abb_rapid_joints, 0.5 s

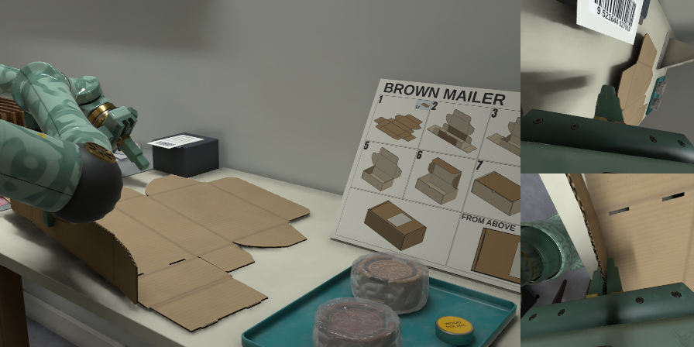R joints 71 -3 -77 97 106 -126 32, 372 104 842, -2 9 -100, 96 26 0, 3. L joints 70 59 -70 62 147 -66 18, 614 384 834, 39 -64 -66, 17 -66 74, 0. Torso joints 255. Base. Camera 220 -890 1196, 46 84 -28, 88 -47 0
T_ROB_R: MoveAbsJ [71.3,-3.3,-77.3,96.6,106.1,-126.0,31.7], vmax, fine, tool0;
T_ROB_R: g_MoveTo 2.7;
T_ROB_L: MoveAbsJ [69.9,58.9,-70.1,61.7,147.0,-66.2,17.9], vmax, fine, tool0;
T_ROB_L: g_MoveTo 0.0;
Set_torso [255.5];
Set_base [0.0,0.0,0.0];

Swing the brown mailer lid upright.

T_ROB_R: MoveAbsJ [71.4,1.0,-72.7,102.9,107.9,-123.1,31.0], vmax, fine, tool0;
T_ROB_R: g_MoveTo 0.0;
T_ROB_L: MoveAbsJ [69.9,58.9,-70.1,61.7,146.9,-66.1,18.0], vmax, fine, tool0;
Set_base [0.0,-0.1,0.0];
